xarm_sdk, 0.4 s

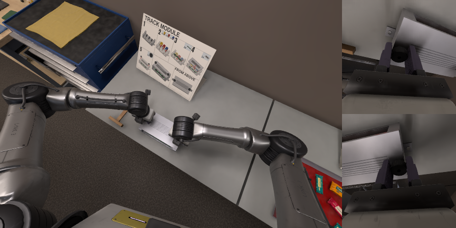R 344 4 78, 0 0 -100, -29 -96 0, 29. L 398 192 75, 0 0 -100, -12 -99 0, 29. Base. Head 14 69. Camera 214 14 711, 35 9 -93, 25 -97 0
right.set_servo_cartesian([344.3, 3.5, 77.7, 179.9, -0.3, -16.6])
right.set_gripper_position(260)
left.set_servo_cartesian([398.0, 191.7, 75.1, -180.0, 0.3, -7.1])
left.set_gripper_position(262)
base.move(0.0, 0.0, 0.0)
head.move(14.4, 68.7)

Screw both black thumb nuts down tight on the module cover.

right.set_servo_cartesian([344.4, 3.9, 78.6, 179.9, -0.3, -59.9])
right.set_gripper_position(396)
left.set_servo_cartesian([400.5, 191.9, 74.0, -179.9, -0.1, -50.5])
left.set_gripper_position(398)
base.move(-0.1, -0.2, 0.0)
